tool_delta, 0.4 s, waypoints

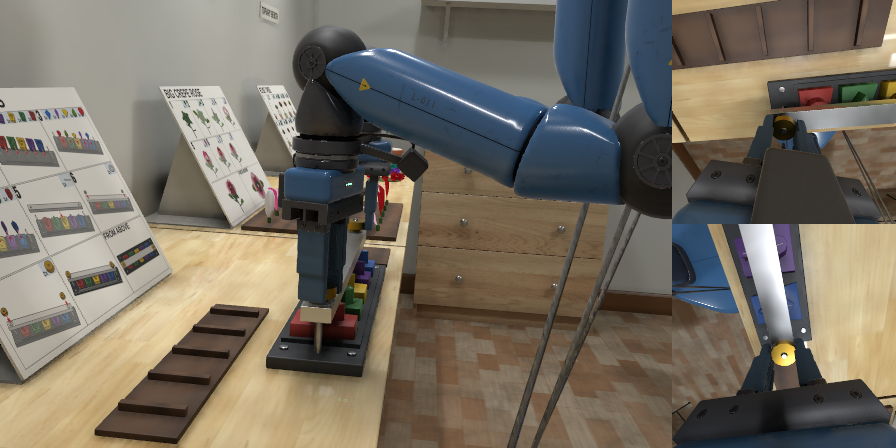R 41 209 1127, 0 100 0, -99 0 14, 31. L -5 209 751, 0 100 0, 40 0 92, 31. Camera 1016, 1 19 98, 100 -5 0

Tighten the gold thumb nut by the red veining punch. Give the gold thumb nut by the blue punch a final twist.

R501500501500500522492 L501500499500500501490
